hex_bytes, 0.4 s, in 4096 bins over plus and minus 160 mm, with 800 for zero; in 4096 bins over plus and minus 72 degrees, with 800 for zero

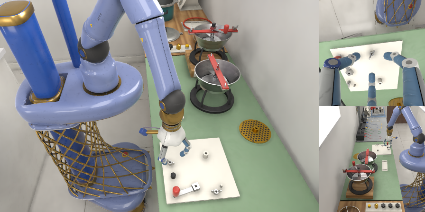R 35 677 449, 1 100 -2, 53 1 85, 64, tips 0 -40 147, 35 20 147, -34 20 147. Base. Camera 755, 0 70 71, 100 1 0

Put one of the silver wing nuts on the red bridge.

80A7EB8867F48067F68CC800800800800800800800800800800800800
